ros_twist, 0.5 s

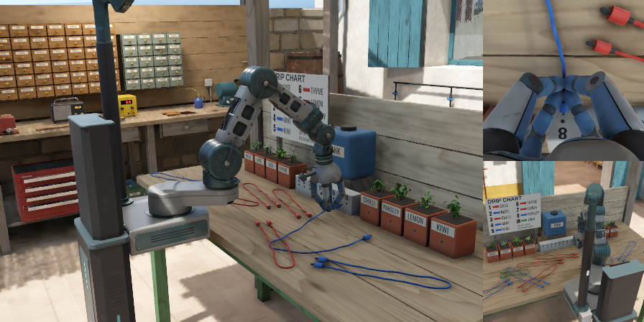R 590 -133 889, 12 0 -99, 69 72 8, 4, tips 0 -11 159, 12 0 159, 0 12 155, -13 0 156. Base. Camera -435 -1427 1466, 45 86 -24, 88 -48 -3

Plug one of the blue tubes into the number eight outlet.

twist: {linear: {x: 0.038, y: -0.003, z: 0.007}, angular: {x: 0.00, y: 0.06, z: 0.02}}
gripper: {position: 0.000}
thumb: {thumb_x: 0.000, thumb_y: 0.000, thumb_z: 0.000}
index: {index_x: 0.000, index_y: 0.000, index_z: 0.000}
middle: {middle_x: 0.000, middle_y: 0.000, middle_z: 0.000}
ring: {ring_x: 0.000, ring_y: 0.000, ring_z: 0.000}
cmd_vel: {linear: {x: 0.000, y: 0.000}, angular: {z: 0.000}}
